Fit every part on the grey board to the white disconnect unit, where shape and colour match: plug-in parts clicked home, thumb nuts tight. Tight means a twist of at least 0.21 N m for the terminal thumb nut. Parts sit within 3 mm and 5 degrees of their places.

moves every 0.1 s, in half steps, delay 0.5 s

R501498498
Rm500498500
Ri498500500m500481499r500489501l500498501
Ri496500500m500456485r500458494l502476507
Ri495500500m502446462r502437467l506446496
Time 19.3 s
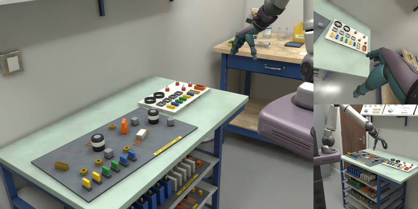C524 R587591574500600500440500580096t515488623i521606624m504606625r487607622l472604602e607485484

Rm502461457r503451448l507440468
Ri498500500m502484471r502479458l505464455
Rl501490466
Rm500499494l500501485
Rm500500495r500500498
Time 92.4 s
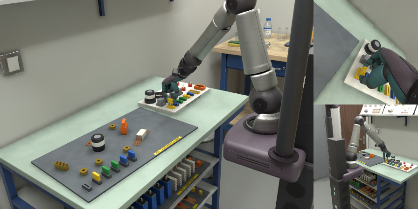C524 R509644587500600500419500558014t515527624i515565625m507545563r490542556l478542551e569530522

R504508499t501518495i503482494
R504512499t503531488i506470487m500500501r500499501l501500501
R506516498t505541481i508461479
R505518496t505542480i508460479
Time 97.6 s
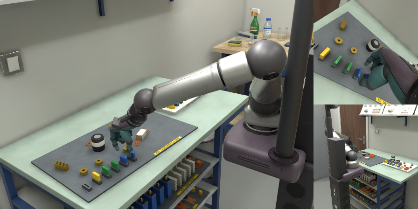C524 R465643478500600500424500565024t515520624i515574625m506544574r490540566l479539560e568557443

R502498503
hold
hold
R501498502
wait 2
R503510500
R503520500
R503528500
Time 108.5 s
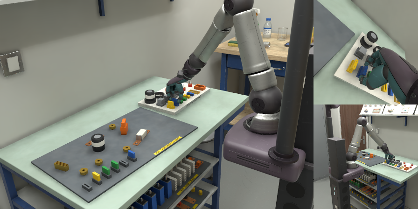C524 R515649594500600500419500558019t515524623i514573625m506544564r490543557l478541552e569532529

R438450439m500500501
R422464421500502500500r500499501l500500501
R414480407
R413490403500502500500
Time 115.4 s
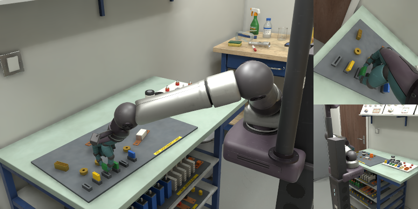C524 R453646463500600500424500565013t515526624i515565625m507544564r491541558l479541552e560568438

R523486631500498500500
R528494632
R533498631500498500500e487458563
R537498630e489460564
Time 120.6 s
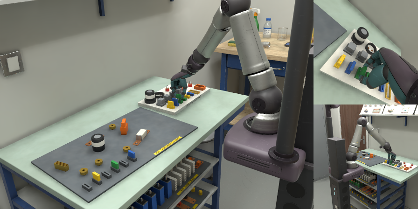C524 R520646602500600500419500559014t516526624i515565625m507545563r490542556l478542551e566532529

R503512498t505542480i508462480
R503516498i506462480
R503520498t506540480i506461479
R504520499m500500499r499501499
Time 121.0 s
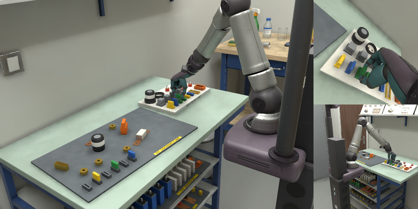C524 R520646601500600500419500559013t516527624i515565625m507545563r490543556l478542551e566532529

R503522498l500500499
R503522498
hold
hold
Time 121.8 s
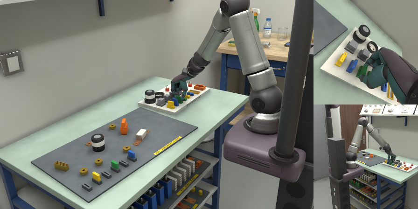C524 R520649601500600500419500559011t516530623i515566625m507545563r489543556l478542551e566533531

Rt500497500i500504500
Rt500495500i500506500m500499503r500499502l500499501
Rt500495500m500499506r500498506l501498505
Ri500502500m499500507r500499504l500499504
R502494499t500499500m499500506r501497504l501498504
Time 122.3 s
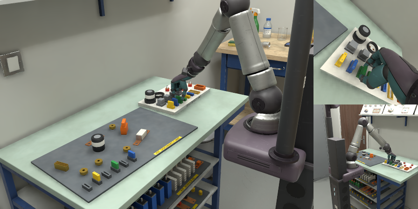C524 R520648601500600500419500559013t515527624i515566625m507545563r489543556l478542551e566533531

R502478499t500500501m500500505r501498504l501499504
R496458495m500500502r500499505l501500504
R481442482m500500502
R460438465t500499500i500501500m500500502
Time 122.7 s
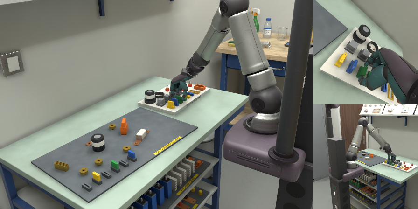C524 R520649602500600500419500559021t515522624i515572625m507544566r490542558l478540552e566533531

R437450440500502500500
R419464424
R411480410
R410490405500502500500e478500441
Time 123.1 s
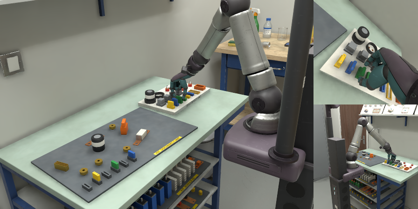C524 R520646601500600500419500559022t515521624i515573625m506543572r490540564l479539558e566532529

R413498400e471504436
R415500396
R418500394501502502500
R422498391
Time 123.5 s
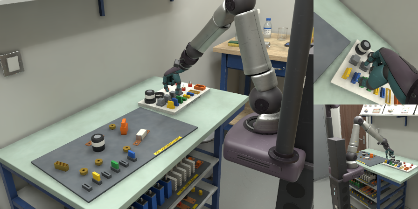C524 R510636593500600500419500559024t515520624i515574625m506543574r490540566l479539559e568530519

R426498388500502500500
R431498384500502500500
R437498382500502500500
R442498378e481534393
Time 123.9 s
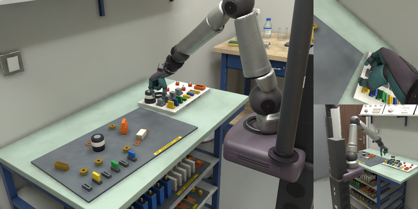C524 R494636575500600500420501560024t515520624i515574625m506543574r490540566l479539559e563530508

R446498377498502501500
R452500375
R457498374500502500500
R463498372500502500500
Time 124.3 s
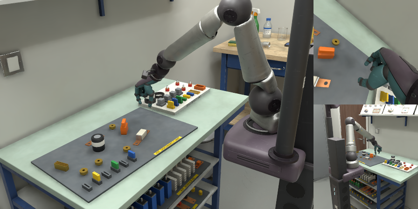C524 R480636556500600500421500561024t515520624i515574625m506543574r490540566l479539559e558533494

R466498370500502500500
R471500371500502500500
R477500369500502500500
R482500368e526554419
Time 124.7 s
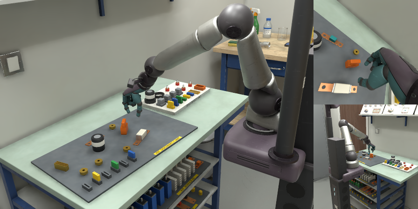C524 R469635534500600500421500562024t515520624i515574625m506543574r490540566l479539559e556539475

R486500367498502501500
R490504372
R496514382500502500500
R498524398500502500500
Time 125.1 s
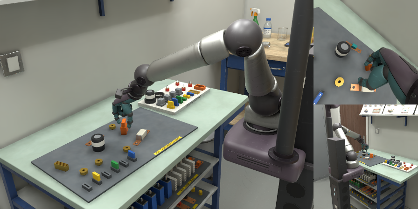C524 R463635510500600500422500563024t515520624i515574625m506543574r490540566l479539559e558547459

R500534424
R501538449
R503528475
hold
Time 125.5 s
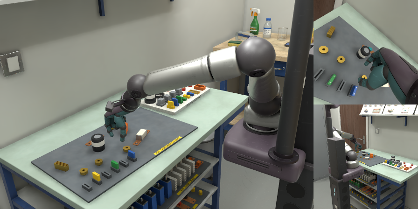C524 R459636487500600500423500564024t515520624i515574625m506543574r490540566l479539559e563557445

R502502499
hold
hold
hold
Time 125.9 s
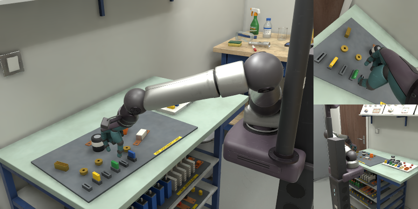C524 R459641471500600500424500565024t515520624i515574625m506543574r490540566l479539559e565564438

hold
R502498503
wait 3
R501510502
R501520502
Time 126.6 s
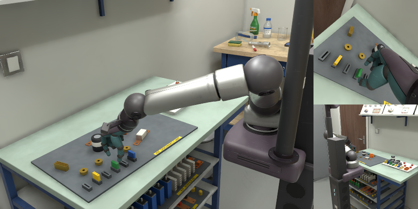C524 R459643470500600500424500565024t515520624i515574625m506543574r490540566l479539559e565565438

R501528502500502500500
R503526500
R503524500
R501520502
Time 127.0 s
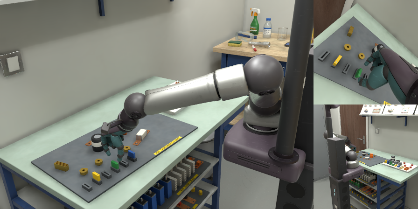C524 R459643470500600500424500565024t515520624i515574625m506543574r490540566l479539559e565565438

R501514502
hold
hold
Rt500505500i500495500
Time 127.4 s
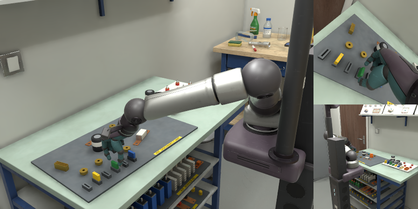C524 R459648470500600500424500565024t515520624i515574625m506543574r490540566l479539559e564567437

hold
Rt500505500i500495500
Rt500504500i500495500
Rt500504500i500495500
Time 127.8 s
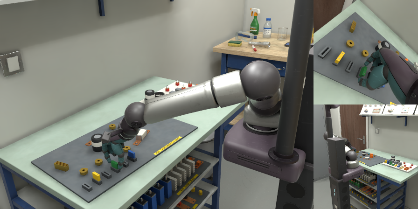C524 R459650470500600500424500565024t515520624i515574625m506543574r490540566l479539559e563568436

Rt500501500i500498500
Rt500505499i501495499
Rt501510497i502490497m500500497r500500497l500500498
Rt501514496i502486496
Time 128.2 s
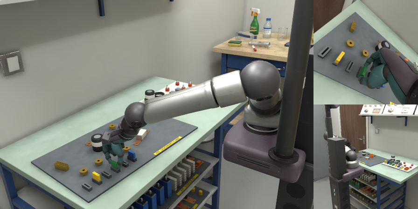C524 R459650470500600500424500565016t515525624i515569625m506543574r490540566l479539559e563568436

Rm500500497r500500497l501500497
Rt501514496m500500497r500500497
Rm500500497l501501498
Ri502486496m500500497r500500497l500500498
hold
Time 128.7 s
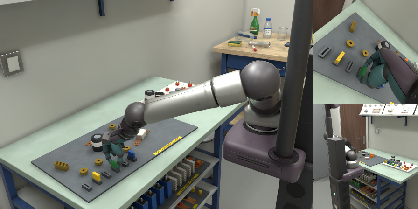C524 R459650470500600500424500565013t515527624i516567625m506543573r490540565l479539559e563568436

R501496502m500500497r500501497l500500498
R502478503
R502458506m500500497r500501498l500501498
R503438523500498500500e509472516
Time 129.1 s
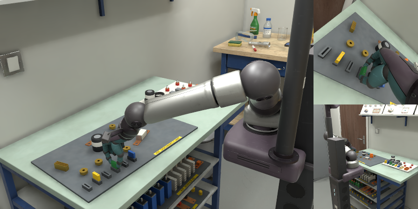C524 R459650470500600500424500565013t515528624i515566625m507543569r490540561l479540556e563568436

R502428546
R504430578m500501499r500501499l500501499
R505440602500498500500
R508460620
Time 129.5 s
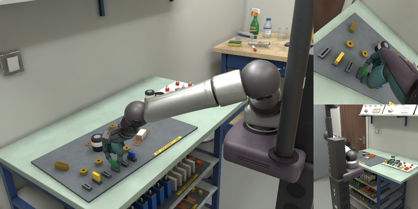C524 R459648470500600500424500565013t515527624i516566625m507543565r490541558l479540553e564567437

R513476629500498500500m500501499r499501499
R518490632
R523496631500498500500
R528498632e476458571
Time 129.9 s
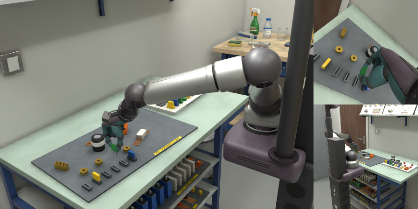C524 R459636479500600500424500565013t515527624i516566625m507544563r490541557l478541551e565561441

R533498631500498500500e480460576
R537498630
R540498628501498502500
R546498626
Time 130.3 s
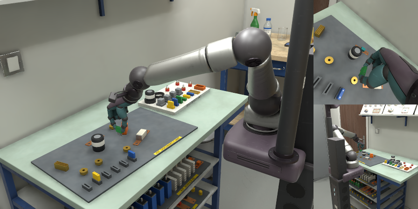C524 R461632502500600500423500564013t515528624i516566625m507545562r490542556l478542551e561551452

R551498622500498500500
R555498621500498500500
R560498621
R566498619
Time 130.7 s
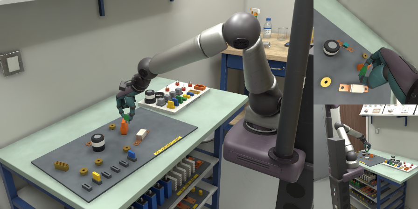C524 R467632525500600500422501563013t515528624i516566625m507545562r490542556l478542551e558543466

R570498615500498500500
R574498612e522482581
R577498610500498500500e523486576
R582498606501498502500e525490569
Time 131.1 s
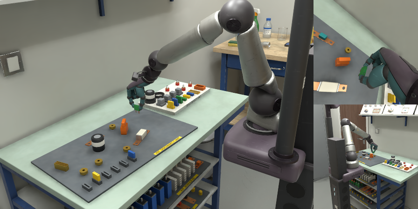C524 R475632547500600500421500562013t515528624i516566625m507545562r490542556l478542551e558536484

R587498604t502513497r500501500e524492565
R591498602501498502500
R594498599500498500500
R596500595
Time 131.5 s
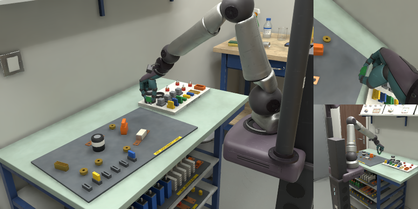C524 R487632568500600500421500561013t515528624i516566625m507545562r490542556l478542551e561531500

R597504590500498500500
R591514579
R580524568500498500500
R561534549
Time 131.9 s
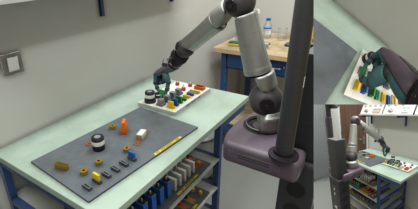C524 R502633587500600500420500560014t516527624i516566625m507545562r490543556l478542551e566529512

R542536531e488514537
R524526515e489510521
hold
hold
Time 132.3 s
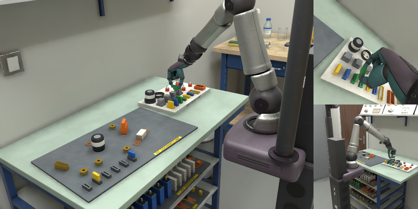C524 R518634602500600500419500559014t516527624i516566625m507545562r490543556l478542551e568530521

R502500499
hold
R502502499
R503512500
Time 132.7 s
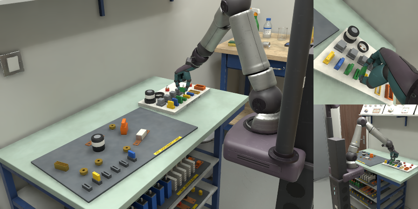C524 R525640608500600500419500559014t516527624i516566625m507545562r490543556l478542551e566532528

R501522502
R502524503
R500518503
R501510504
R501508504
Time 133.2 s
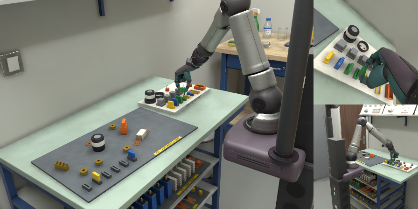C524 R525640608500600500419500559014t516527624i516566625m507545562r490543556l478542551e566532529

R501508502
R502508499
hold
hold
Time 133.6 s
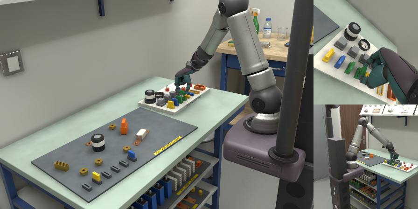C524 R525644609500600500419500559014t516527624i516566625m507545562r490543556l478542551e565534531

R502502499
hold
hold
R503508498t502525492i503477492m500499501r500500501
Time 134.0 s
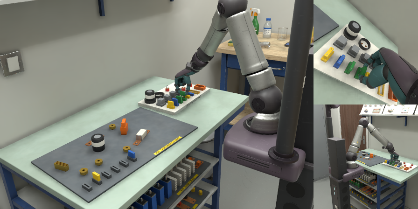C524 R525645609500600500419500559013t516527624i516566625m507545562r490543556l478542551e564534533

R503512498t504538483i506465483m500499502l501500501
R505518496t505542480i508461480m500500501l501500500
R506520498i508460479r500500499
R505520496m500501499l500500499
R505522496t504540480
R505522496
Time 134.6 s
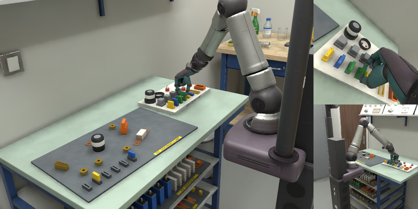C524 R525646609500600500419500559013t516527624i515566625m507545563r490543556l478542551e564534533

hold
hold
hold
R500506500t502521493i504477492
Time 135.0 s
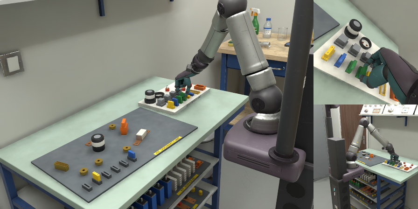C524 R525647609500600500419500559012t517529624i515566625m507545563r490543556l478542551e564535534

R498502501t500499500i500499500
R498500501t500498500i500502500
Rt500497500i500505500
Rt500495500i500506500m500499503r500499502l500499501
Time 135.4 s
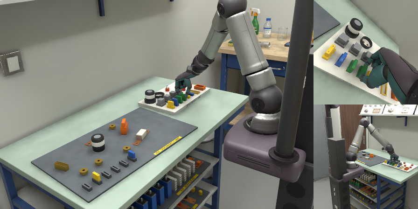C524 R526648609499600500419499559011t517530623i515567625m507545563r490543556l478542551e564535535

Rt499494500i500504500m500499506r500497503l501497503
Ri500501500m500500506r500498506l501498505
Rt499499500m500500506r500499504
Rm500499505l500500502
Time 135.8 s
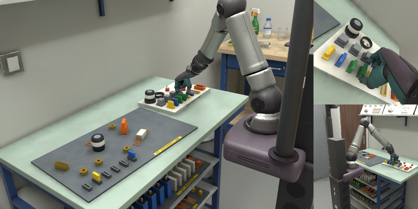C524 R525648609500600500419500559016t517526624i515568625m507545563r490543556l478542551e564535534

Rm500499504r500500502l500500502
R503500498r500500502
Rr500500502
Rr500500502l501500502
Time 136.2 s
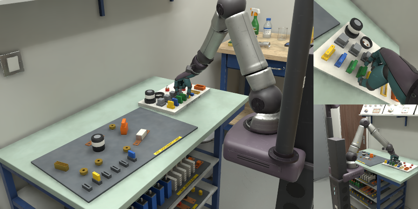C524 R525648609500600500419500559024t516520624i515573625m507545569r490540561l479539555e564535535

R502498499r500500502
Rr500500502l500500502
Rl500500501
R500488497
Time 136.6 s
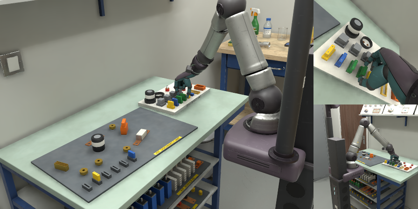C524 R525649609500600500419500559022t516521624i515573625m507543574r490540563l478539557e564535534

R499468496
R487450487
R470438470
R445444449t500499500i500501500
R427456428500502500500
R415474412
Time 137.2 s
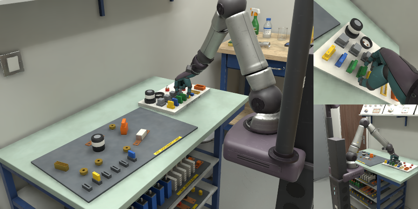C524 R525648609500600500419500559022t516521624i515573625m507543574r490540566l479539560e564535534

R410486405
R409494401500502500500e483498442
R412498399e478502439
R414500394500502500500e473504435
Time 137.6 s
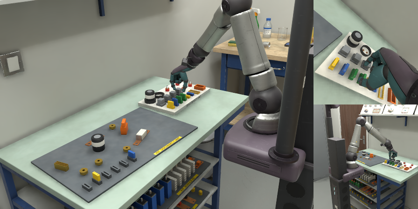C524 R519638603500600500419500559023t516521624i515573625m507543574r490540566l479539560e566531526

R417500392e472508431
R420498390
R422498388500502500500
R425498386
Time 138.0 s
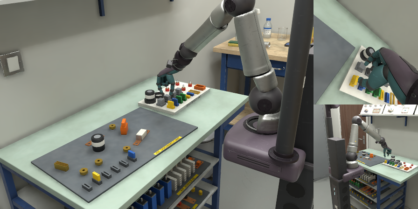C524 R502635586500600500420500560023t516520624i515574625m507544574r490540566l479539560e566530516

R428498384
R433498383500502503500
R437498382e480538395
R440500379500502500500e484544394
